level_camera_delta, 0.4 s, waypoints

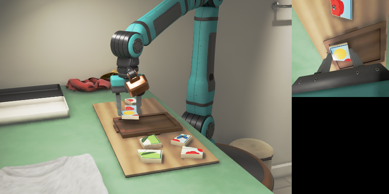R -60 399 1091, 0 100 0, 98 0 20, 53. Camera 459, 0 31 95, 100 1 0

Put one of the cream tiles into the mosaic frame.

R500506498500490500495
